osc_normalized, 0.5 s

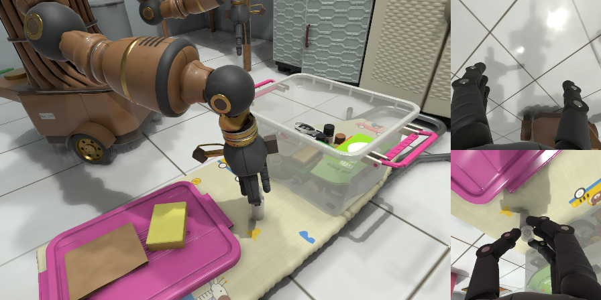R 555 -464 141, 13 10 -99, -13 99 8, 20, tips 0 -17 145, 23 10 144, 0 21 148, -23 9 145. L 459 236 247, 0 0 -100, 0 -100 0, 126, tips 0 76 145, 23 -74 147, 0 -74 147, -23 -74 147. Camera 593 -877 539, -18 80 -57, 98 15 -9

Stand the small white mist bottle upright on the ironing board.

[-0.007, -0.001, 0.002, 0.000, 0.000, 0.000, 0.18, 0.000, -0.103, -0.005, 0.000, 0.130, 0.014, 0.000, 0.088, -0.006, 0.000, 0.134, 0.007, -0.003, -0.003, 0.001, 0.000, 0.000, -0.001, -1.00, 0.000, 0.000, 0.000, 0.000, 0.000, 0.000, 0.000, 0.000, 0.000, 0.000, 0.000, 0.000]
